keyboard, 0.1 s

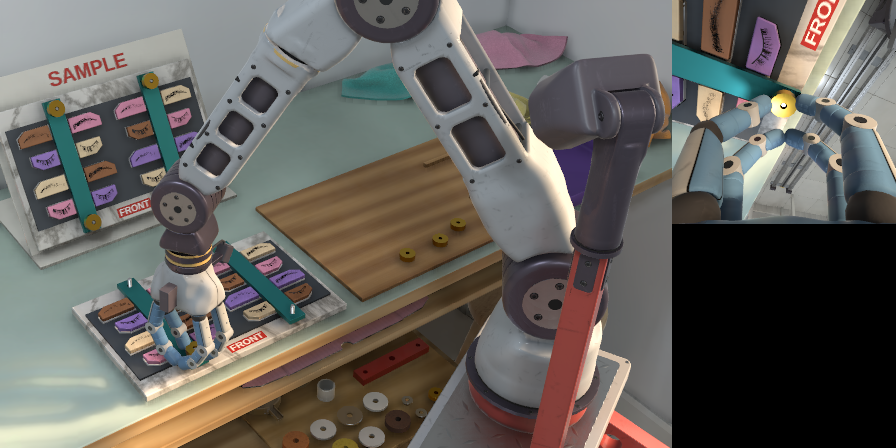R -151 1005 1072, -3 100 -6, 87 0 -49, 20, tips 18 -18 146, 18 18 146, -18 7 142, -18 -7 142. Base. Camera 1051, 3 59 81, 100 -5 0

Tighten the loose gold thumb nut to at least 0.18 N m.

> a2 w2 e10 x15 middle 0 -1 0 ring 0 1 0
